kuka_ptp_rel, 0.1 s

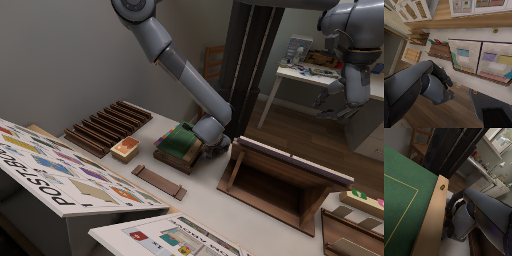R joints 24 50 -88 95 86 -41 -97, 221 -163 -2, 0 1 -100, -66 75 0, 9, tips 17 27 107, 25 62 108, 6 44 74, -13 40 67. L joints -1 27 -52 134 3 -113 76, 306 86 271, -44 -8 -90, -83 -34 44, 10, tips 17 -33 124, 25 -60 124, 6 -61 125, -14 -61 121. Torso joints 930. Base. Camera 677 -337 513, -76 12 -64, 9 99 8

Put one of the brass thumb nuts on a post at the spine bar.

R: PTP_REL {A1 0.07, A2 0.25, A3 -0.03, A4 0.50, A5 -0.24, A6 -0.02, A7 0.40}
R: GRIP(0.0)
R: SET_index({index_x 0.0, index_y -1.0, index_z -0.4})
L: PTP_REL {A1 -0.05, A2 0.05, A3 0.01, A4 0.05, A5 -0.01, A6 0.03, A7 -0.01}
L: GRIP(10.6)
